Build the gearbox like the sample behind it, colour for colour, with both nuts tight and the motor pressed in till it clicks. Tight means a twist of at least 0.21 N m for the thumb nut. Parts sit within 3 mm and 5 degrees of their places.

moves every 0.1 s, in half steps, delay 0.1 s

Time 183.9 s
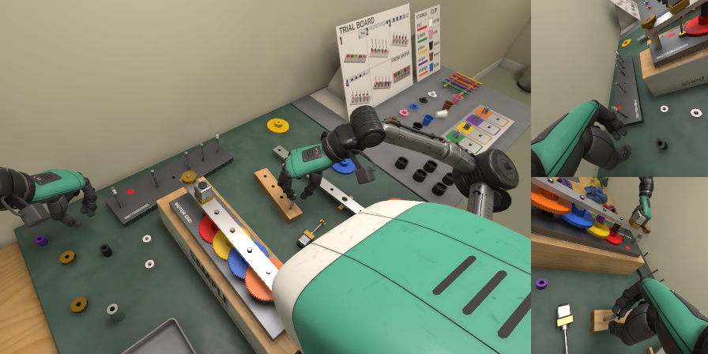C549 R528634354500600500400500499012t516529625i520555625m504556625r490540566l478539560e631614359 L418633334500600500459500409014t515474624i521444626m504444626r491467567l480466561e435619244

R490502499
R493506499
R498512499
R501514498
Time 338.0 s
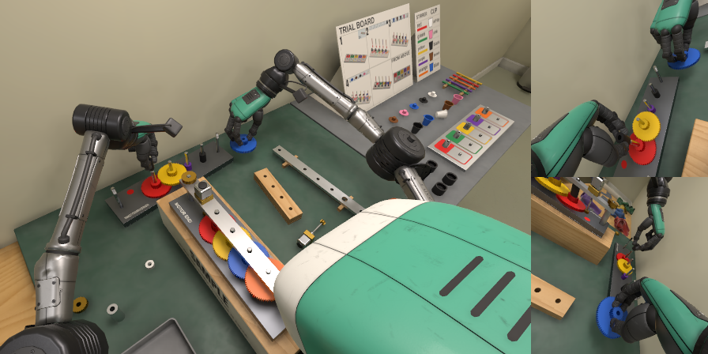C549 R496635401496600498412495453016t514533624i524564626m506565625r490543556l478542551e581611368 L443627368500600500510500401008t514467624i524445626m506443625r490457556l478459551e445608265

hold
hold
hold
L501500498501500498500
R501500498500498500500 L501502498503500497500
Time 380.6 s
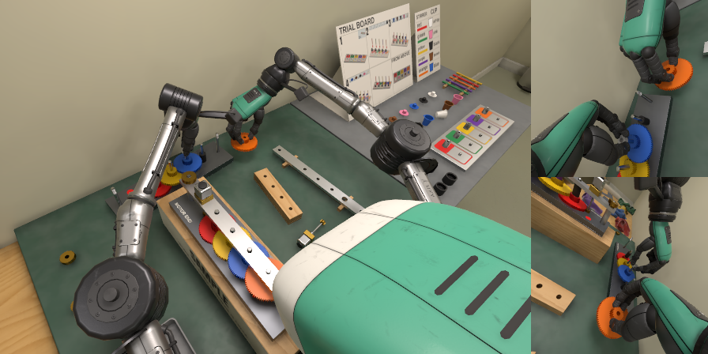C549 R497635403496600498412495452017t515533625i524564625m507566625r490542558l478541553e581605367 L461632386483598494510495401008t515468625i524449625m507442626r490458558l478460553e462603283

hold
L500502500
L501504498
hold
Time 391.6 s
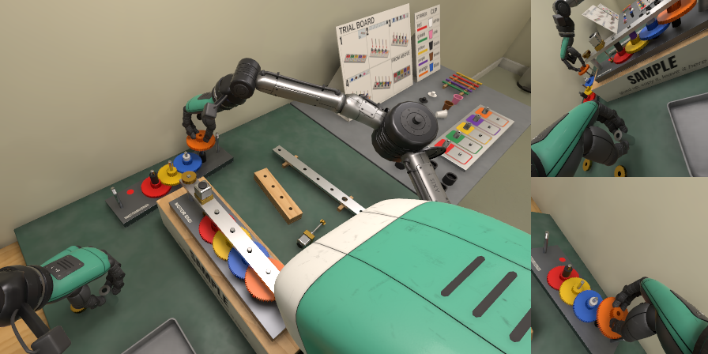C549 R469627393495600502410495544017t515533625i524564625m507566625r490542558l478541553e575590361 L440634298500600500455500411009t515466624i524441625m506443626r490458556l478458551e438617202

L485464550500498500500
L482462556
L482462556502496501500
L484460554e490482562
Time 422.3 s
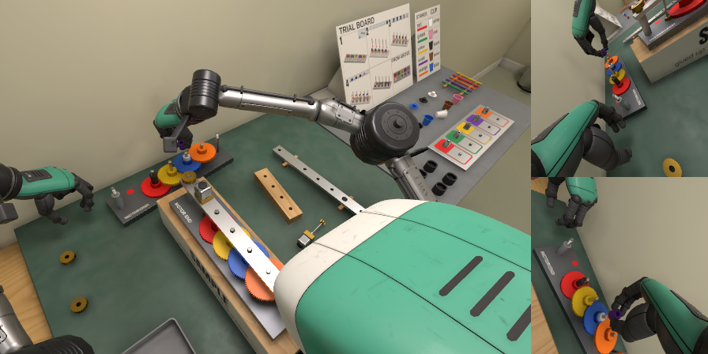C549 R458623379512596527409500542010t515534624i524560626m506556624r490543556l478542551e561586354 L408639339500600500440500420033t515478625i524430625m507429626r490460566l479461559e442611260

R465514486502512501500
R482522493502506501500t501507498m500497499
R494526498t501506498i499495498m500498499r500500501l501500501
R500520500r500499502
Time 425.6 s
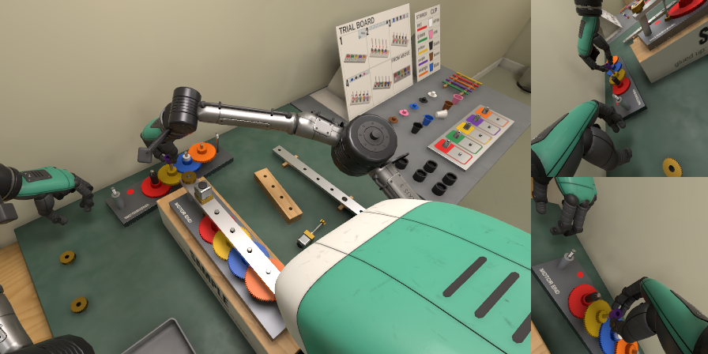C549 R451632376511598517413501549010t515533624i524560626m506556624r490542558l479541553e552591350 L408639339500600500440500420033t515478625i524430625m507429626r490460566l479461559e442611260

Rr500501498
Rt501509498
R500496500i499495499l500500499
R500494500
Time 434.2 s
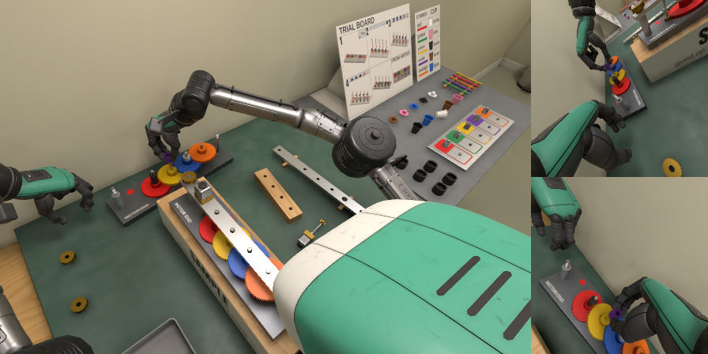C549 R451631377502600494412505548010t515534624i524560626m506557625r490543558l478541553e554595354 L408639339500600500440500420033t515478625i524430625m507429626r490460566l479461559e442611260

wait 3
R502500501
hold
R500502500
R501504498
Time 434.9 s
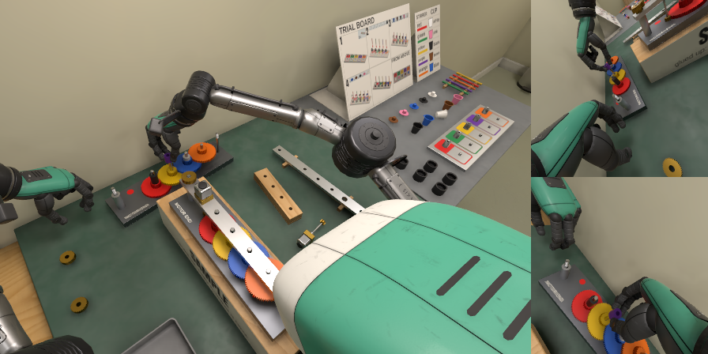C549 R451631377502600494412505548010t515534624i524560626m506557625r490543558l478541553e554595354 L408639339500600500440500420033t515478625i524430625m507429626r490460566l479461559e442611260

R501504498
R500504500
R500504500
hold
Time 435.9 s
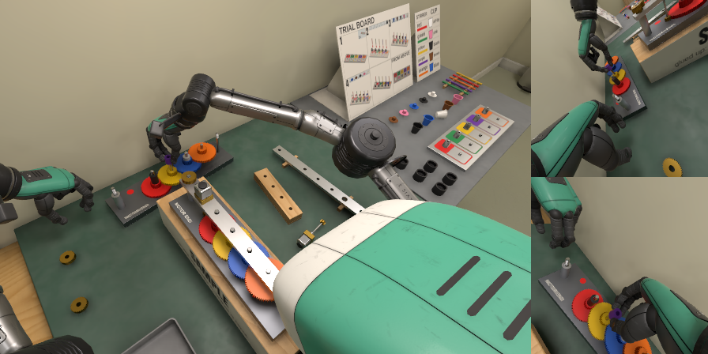C549 R451633377502600494412505548010t515534624i524560626m506557625r490543558l478541553e554596354 L408639339500600500440500420033t515478625i524430625m507429626r490460566l479461559e442611260

R503514500
R504516498
R503514497
R500512500
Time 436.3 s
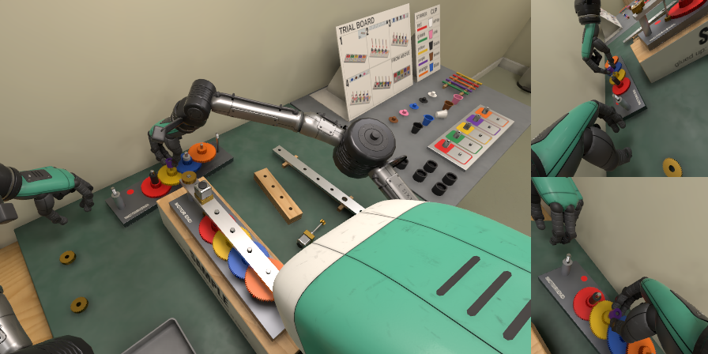C549 R452637377502600494412505548010t515534624i524560626m506557625r490543558l478541553e555597355 L408639339500600500440500420033t515478625i524430625m507429626r490460566l479461559e442611260

R500512500
R500510500
R500508500
hold
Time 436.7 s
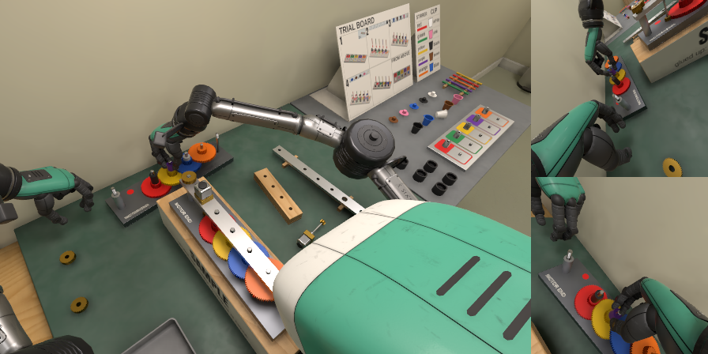C549 R451639377502600494412505548010t515534624i524560626m506557625r490543558l478541553e555598356 L408639339500600500440500420033t515478625i524430625m507429626r490460566l479461559e442611260

R501502498
hold
hold
R500500500t501504499i500496499
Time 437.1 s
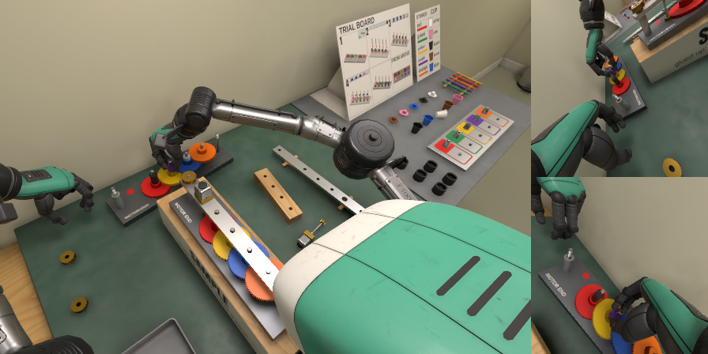C549 R451640377502600494412505548010t515534624i524560626m506557624r490543558l478541553e556598356 L408639339500600500440500420033t515478625i524430625m507429626r490460566l479461559e442611260

Rt500501500i500499500m500499500
Rt500499500i500501500m500501500
Rt500499500i499502500m500502500
Rt500498500i500502500m500503500
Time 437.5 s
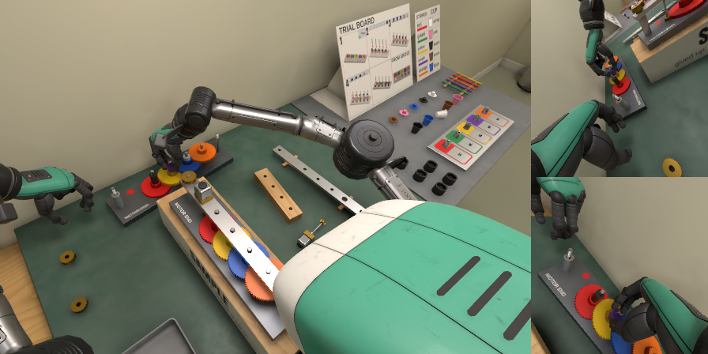C549 R451640377502600494412505548012t515532624i524561626m506557625r490543558l478541553e555598356 L408639339500600500440500420033t515478625i524430625m507429626r490460566l479461559e442611260

Rt500498500i500503500m500503500
Rt500495500i500506500m500507501r500499501l500499501
Rt500492500i500509500m500510501r500500502
Ri500507500m500509501r499501503l501498503
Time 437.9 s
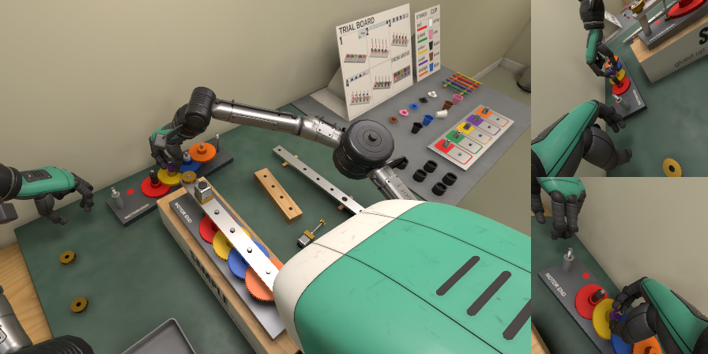C549 R451640377502600494412505548018t515530624i524564626m506561625r490542559l478541553e555598356 L408639339500600500440500420033t515478625i524430625m507429626r490460566l479461559e442611260

Rt500496500i500503499m500506500r499501504l501499503
Rr500497504l501499503
Rr500497504l501499503
Rl500500502
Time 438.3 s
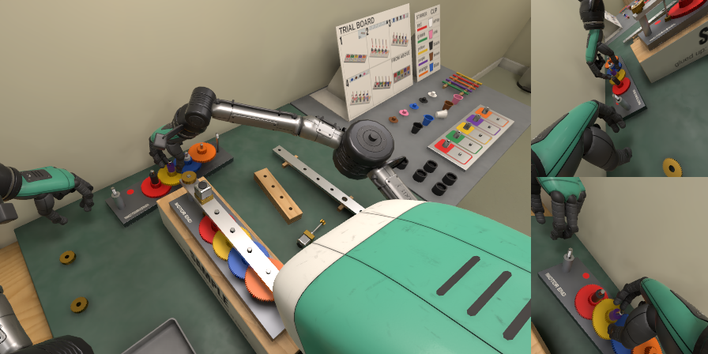C549 R451640377502600494412505548032t515523624i524570625m506570625r490541564l479539557e555598356 L408639339500600500440500420033t515478625i524430625m507429626r490460566l479461559e442611260

Rr500500502l500500502
hold
hold
R500494500t500497500i500503500m500503500
R501484498
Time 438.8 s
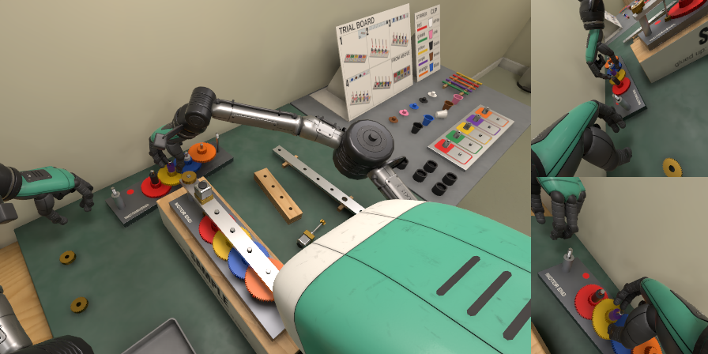C549 R451639377502600494412505548033t515523624i524571625m506571625r490540566l479539559e555598356 L408639339500600500440500420033t515478625i524430625m507429626r490460566l479461559e442611260

R503472497
R503460497
R507452498500498500500
R514446502500494500500
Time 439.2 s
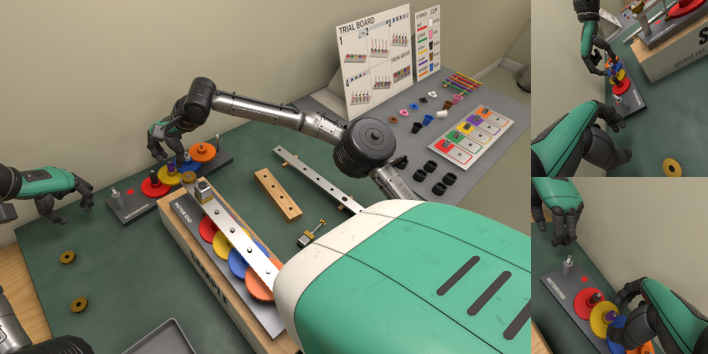C549 R452632377502600494412505547038t515520624i524573625m506573625r490540566l479539559e555596355 L408639339500600500440500420033t515478625i524430625m507429626r490460566l479461559e442611260

R531450503502488501500e531478510
R550458503502482501500
R566468503502476501500
R577478502502470501500
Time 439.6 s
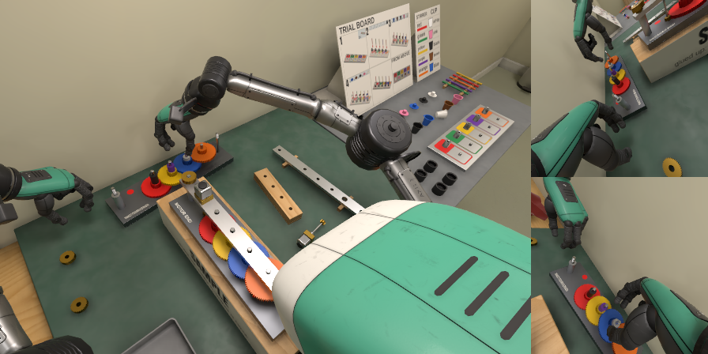C549 R460623377502600495408504538038t515520624i524573625m506573625r490540566l479539559e561593357 L408639339500600500440500420033t515478625i524430625m507429626r490460566l479461559e442612260

R587486502502468501500
R590488502502468501500e586510528
R590486505502468501500
R589486506502466501500
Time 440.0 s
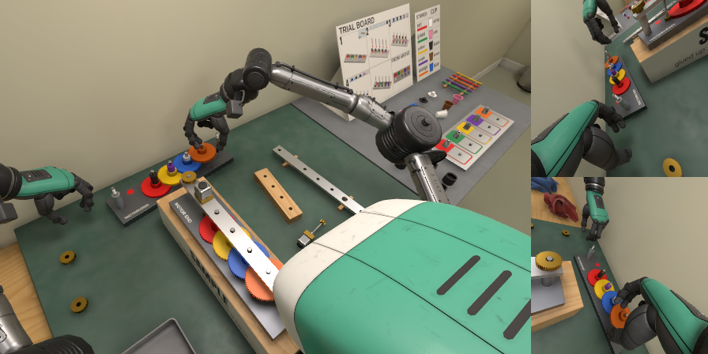C549 R481619378501600499401501513038t515520624i524573625m506573625r490540566l479539559e584595365 L408638339500600500440500420033t515478625i524430625m507429626r490460566l479461559e442611260

R587492508500466500500
R583490507500466500500
R581492500500466500500e560514503
R582494493500468500500
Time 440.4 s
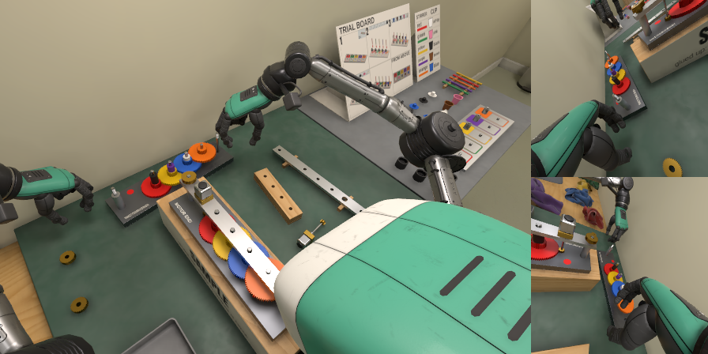C549 R497617379500600500400500490038t515520624i524573625m506573625r490540566l479539559e595598367 L408639339500600500440500420033t515478625i524430625m507429626r490460566l479461559e442611260

R578498487500468500500
R575498482500466500500
R573504475498466499500
R570506470498466499500
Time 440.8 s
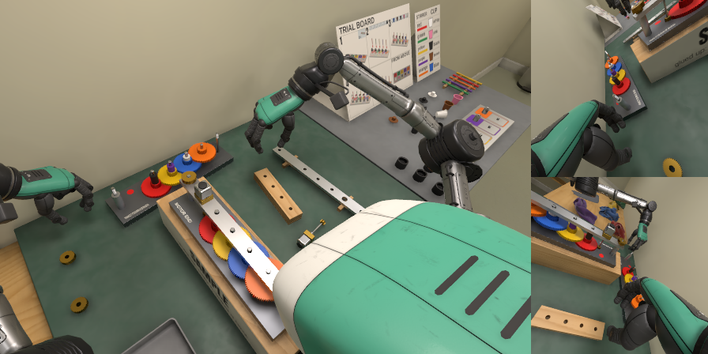C549 R516617375499600501407499463038t515520624i524573625m506573625r490540566l479539559e610603366 L409639339500600500440500420033t515478625i524430625m507429626r490460566l479461559e442611260

R568506471498466499500e542510491
R570504472500468497500
R570506472500468497500
R569510474498466499500
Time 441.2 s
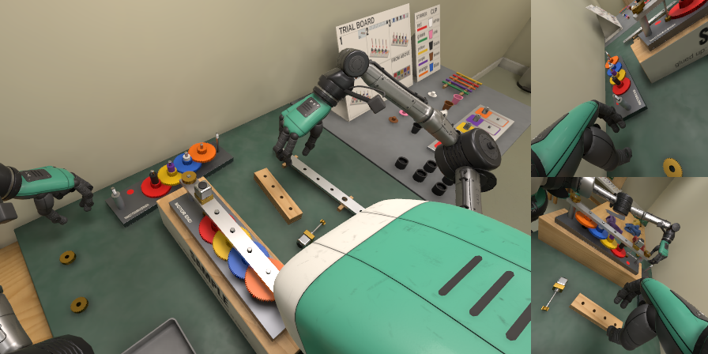C549 R529618369499600501417500444038t515520624i524573625m506573625r490540566l479539559e618605364 L408639339500600500440500420033t515478625i524430625m507429626r490460566l479461559e442611260

R567508475498466499500
R567506475497466497500
R567504473498466499500
R567506470498468499500
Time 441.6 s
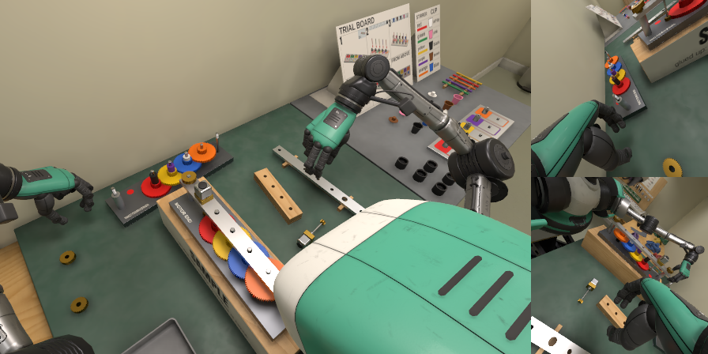C549 R545620363499600501436500423038t515520624i524573625m506573625r490540566l479539559e628609360 L408639339500600500440500420033t515478625i524430625m507429626r490460566l479461559e442611260

R568508468498468499500
R568508465498466499500
R569510461500468497500
R568512455500468497500
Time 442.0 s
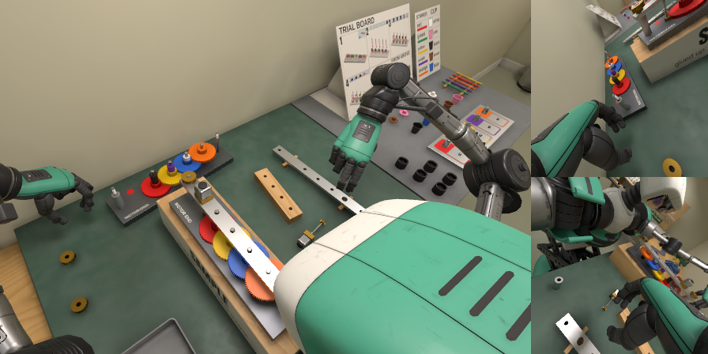C549 R558621356499600500454500411038t515520624i524573625m506573625r490540566l479539559e635611356 L408639339500600500440500420033t515478625i524430625m507429626r490460566l479461559e442611260

R565514450498470499500
R562518445498470499500
R561522439498470499500
R558524436498472499500
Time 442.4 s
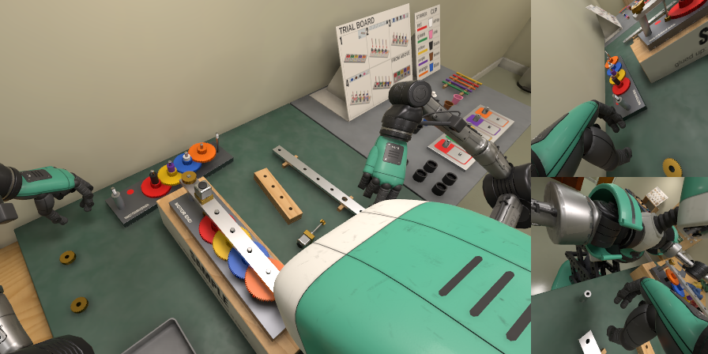C549 R574626343499600501478500403038t515520624i524573625m506573625r490540566l479539559e646614346 L408639339500600500440500420033t515478625i524430625m507429626r490460566l479461559e442611260

R550526446498476499500
R540528458498480499500e527516468
R525530474498488499500
R510530488498494499500
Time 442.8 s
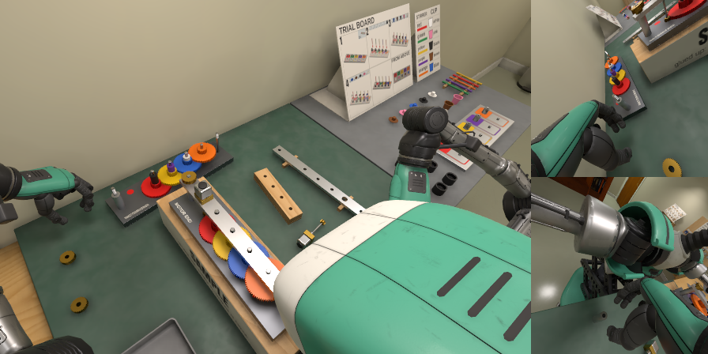C549 R582632334499600501492500400038t515520624i524573625m506573625r490540566l479539559e653617338 L409639339500600499440500420033t515478625i524430625m507429626r490460566l479461559e441612260

R503524497
R501516498
R498508499
hold
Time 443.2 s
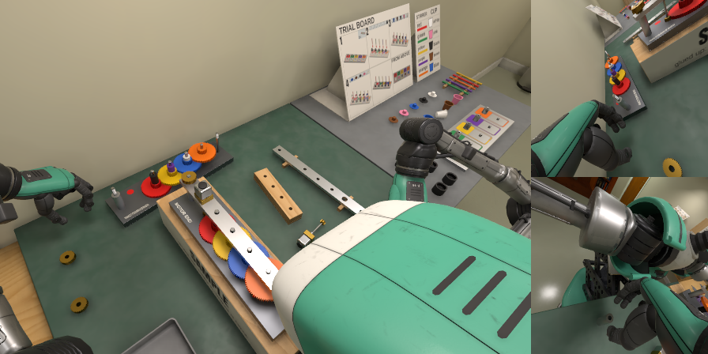C549 R583636333500600500493500400038t515520624i524573625m506573625r490540566l479539559e654617337 L409639339500600500440500420033t515478625i524430625m507429626r490460566l479461559e441612260

hold
hold
R500504500
R497512500
R497518500
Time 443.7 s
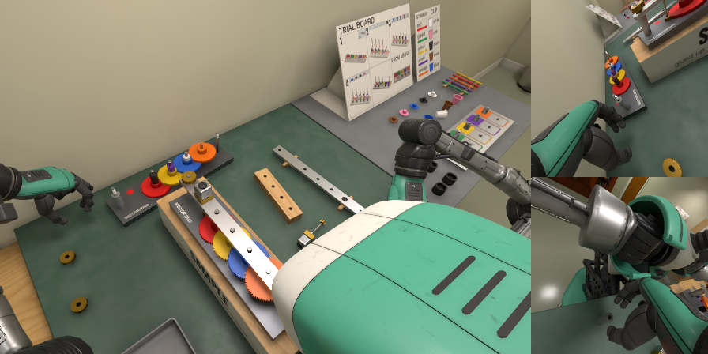C549 R582637333499600500493500400038t515520624i524573625m506573625r490540566l479539559e654617337 L409639339500600500440500420033t515478625i524430625m507429626r490460566l479461559e441612260

R500522500
R501524498
R501526498
R500524500
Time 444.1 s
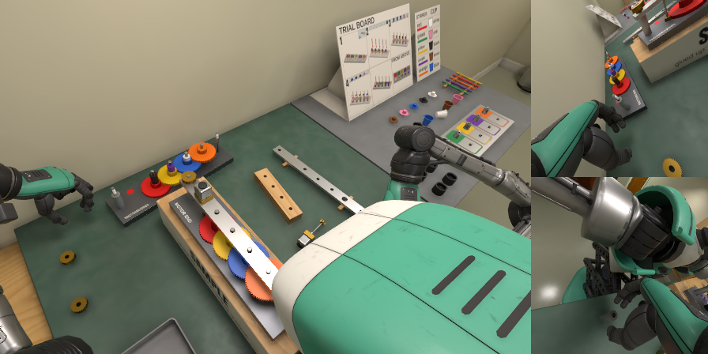C549 R582642333500600500493500400038t515520624i524573625m506573625r490540566l479539559e655617335 L409639339500600500440500420033t515478625i524430625m507429626r490460566l479461559e441612260

R500520500
R500512500
R500508500
hold
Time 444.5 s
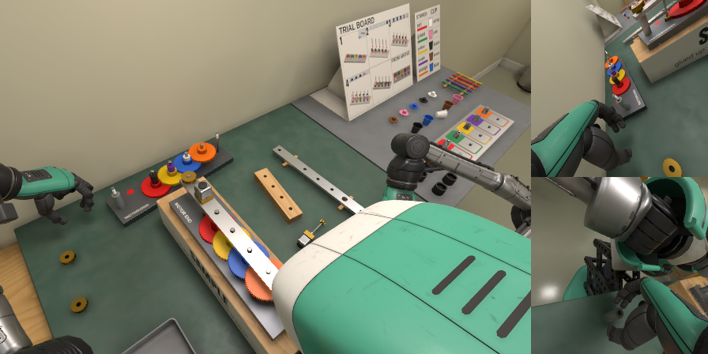C549 R582646334500600500493500400038t515520624i524573625m506573625r490540566l479539559e656617334 L408639339500600500440500420033t515478625i524430625m507429626r490460566l479461559e441612260

R501500498
hold
hold
Rt500504500i500498500m500497500
Rt500506500i500496500m500495500
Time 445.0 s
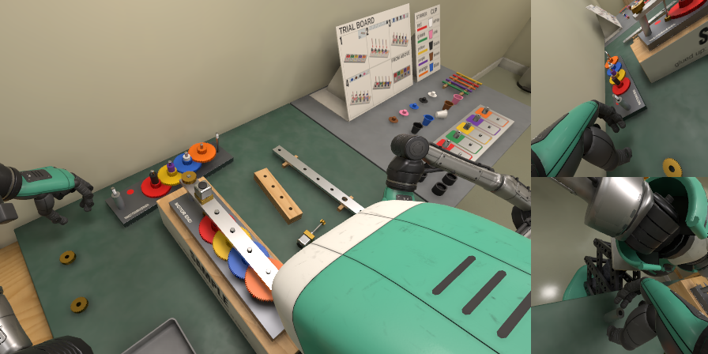C549 R582646333499600500493500400037t515521624i524573625m506573625r490540566l479539559e656617334 L408639339500600500440500420033t515478625i524430625m507429626r490460566l479461559e441612260

Ri500496500
Rt500505500i500496500m500495500
Rt500504500i500496500m500495500
Rt500504500i500496500m500495500
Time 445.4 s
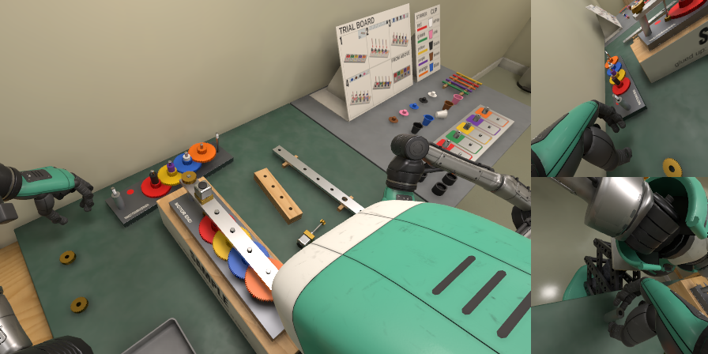C549 R582646333499600500493500400026t515527624i524568625m506567625r490540566l479539559e656617334 L408639339500600500440500420033t515478625i524430625m507429626r490460566l479461559e441612260

Rt500504500i500496500m500495500
Rt500504500i500496500m500495500
Rt500504500i500496500m500495500
Rt500504500i500496500m500495500
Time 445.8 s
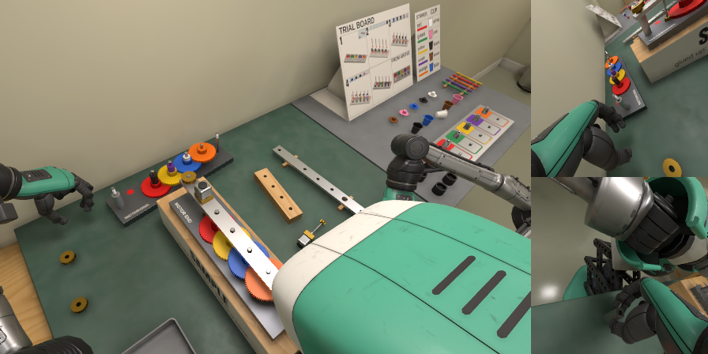C549 R582646334499600500493500400016t515532624i524564625m506561625r490540566l479539559e656617334 L408639339500600500440500420033t515478625i524430625m507429626r490460566l479461559e441612260

Rt500505500i500496500m500495500
Rt500500499i500495500m500495500
Rt500503499i500499500m500499499
Rt501507498i499498499m500498498r500500499l500500499
